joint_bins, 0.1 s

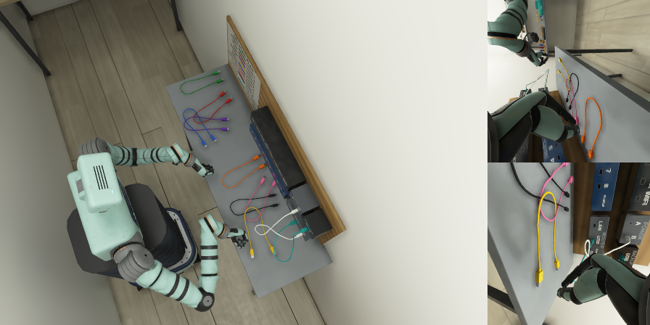R joints 37 52 -45 125 61 -146 92, 442 -311 943, 0 -71 -71, 100 -1 0, 0, tips 13 32 105, 13 47 105, 5 36 62. L joints 20 14 -21 124 51 -89 -34, 463 68 949, 70 7 -71, -10 99 0, 0, tips 12 -33 104, 13 -47 105, 5 -36 62. Torso joints 280. Base. Camera 323 -502 2576, 17 31 -94, 90 -43 2

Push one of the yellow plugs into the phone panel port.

130 121 128 112 126 125 136 0 128 128 128 128 128 128 128 128 128 128 128 128 128 128 128 128 0 128 128 128 128 128 128 128 128 128 128 128 128 128
